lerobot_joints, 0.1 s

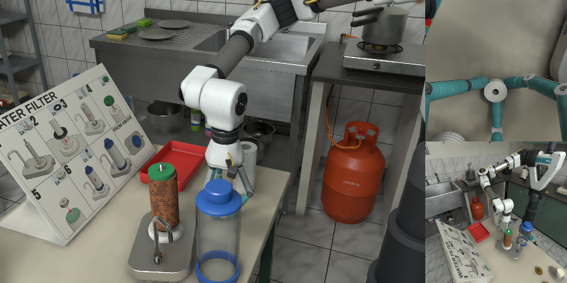R joints 72 26 -104 96 -110 71 -101, 413 -18 11, 0 0 -100, 100 -6 0, 23, tips 0 -18 198, 14 10 199, -16 11 199. Torso joints 520. Camera 229 685 618, 25 -83 -49, -96 -29 0
{"j1.pos": 71.9, "j2.pos": 26.5, "j3.pos": -103.8, "j4.pos": 96.1, "j5.pos": -109.8, "j6.pos": 70.9, "j7.pos": -101.3, "grip.pos": 13, "thumb_x.pos": 0.0, "thumb_y.pos": -17.7, "thumb_z.pos": 198.5, "index_x.pos": 13.8, "index_y.pos": 9.7, "index_z.pos": 199.0, "middle_x.pos": -15.8, "middle_y.pos": 10.6, "middle_z.pos": 198.8, "t1.pos": 519.9}

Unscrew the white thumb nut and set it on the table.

{"j1.pos": 71.9, "j2.pos": 26.4, "j3.pos": -103.7, "j4.pos": 96.0, "j5.pos": -109.7, "j6.pos": 70.9, "j7.pos": -101.4, "grip.pos": 6, "thumb_x.pos": 0.0, "thumb_y.pos": -18.7, "thumb_z.pos": 198.5, "index_x.pos": 14.8, "index_y.pos": 9.7, "index_z.pos": 199.0, "middle_x.pos": -16.8, "middle_y.pos": 10.6, "middle_z.pos": 198.8, "t1.pos": 519.9}
